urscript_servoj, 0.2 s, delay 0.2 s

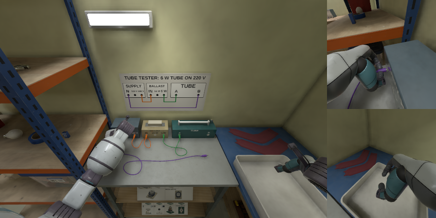R joints 36 73 -40 124 25 -74 117, 617 -425 180, 36 22 -91, 53 -85 0, 14, tips 24 34 133, 26 83 135, 9 54 92. L joints 26 27 -5 95 -16 -101 117, 646 540 29, 37 15 -92, 38 -92 0, 0, tips 24 -43 132, 28 -70 135, 9 -54 81. Torso joints 540. Base. Head 17 35. Camera 149 25 736, 78 23 -57, 29 -96 0
servoj([0.6351, 1.2795, -0.6955, 2.1561, 0.4437, -1.2969, 2.0456]) # right
rq_move(224) # right
set_thumb([0.024, 0.034, 0.133]) # right
set_index([0.026, 0.083, 0.135]) # right
set_middle([0.009, 0.054, 0.092]) # right
servoj([0.4513, 0.4692, -0.0829, 1.6534, -0.2734, -1.7670, 2.0403]) # left
rq_move(255) # left
set_thumb([0.024, -0.043, 0.132]) # left
set_index([0.028, -0.070, 0.135]) # left
set_middle([0.009, -0.054, 0.081]) # left
set_torso([0.540])
set_base([0.000, 0.000, 0.0000])
set_head([0.2906, 0.6108])

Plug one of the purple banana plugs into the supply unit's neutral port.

servoj([0.6369, 1.2755, -0.6966, 2.1522, 0.4439, -1.2978, 2.0421]) # right
set_middle([0.009, 0.055, 0.092]) # right
servoj([0.4718, 0.4651, -0.0881, 1.6251, -0.2762, -1.7559, 2.0368]) # left
set_thumb([0.026, -0.058, 0.125]) # left
set_index([0.030, -0.055, 0.126]) # left
set_middle([0.009, -0.056, 0.078]) # left
set_base([0.000, 0.000, 0.0004])
